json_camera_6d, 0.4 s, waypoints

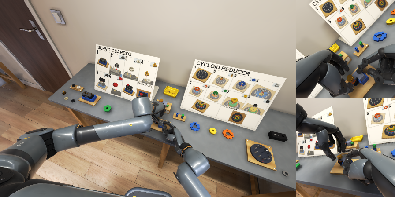R 68 183 670, -77 13 63, 35 -74 57, 0, tips 35 77 94, 30 110 120, 6 40 65, -13 38 59. L 50 100 695, 0 65 76, -58 62 -53, 32, tips 17 -22 124, 26 -71 125, 6 -70 124, -13 -40 67. Base. Camera 671, 0 -64 -77
{"right": {"position": [0.068, 0.183, 0.670], "rotation": [-0.538, -0.663, -0.521, 0.353, -0.738, 0.575], "gripper": 0.000, "thumb": [0.035, 0.077, 0.094], "index": [0.030, 0.110, 0.120], "middle": [0.006, 0.040, 0.065], "ring": [-0.013, 0.038, 0.059]}, "left": {"position": [0.050, 0.100, 0.695], "rotation": [0.813, 0.440, -0.381, -0.582, 0.619, -0.528], "gripper": 0.032, "thumb": [0.017, -0.022, 0.124], "index": [0.026, -0.071, 0.125], "middle": [0.006, -0.070, 0.124], "ring": [-0.013, -0.040, 0.067]}, "base": [0.000, 0.000, 0.000]}

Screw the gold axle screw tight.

{"right": {"position": [0.069, 0.189, 0.674], "rotation": [-0.538, -0.680, -0.499, 0.354, -0.719, 0.599], "gripper": 0.000, "thumb": [0.035, 0.077, 0.094], "index": [0.030, 0.103, 0.122], "middle": [0.006, 0.040, 0.065], "ring": [-0.013, 0.038, 0.059]}, "left": {"position": [0.052, 0.103, 0.700], "rotation": [0.998, -0.045, 0.037, 0.058, 0.765, -0.642], "gripper": 0.032, "thumb": [0.017, -0.022, 0.124], "index": [0.026, -0.071, 0.125], "middle": [0.006, -0.070, 0.124], "ring": [-0.013, -0.040, 0.066]}, "base": [0.000, 0.000, 0.000]}
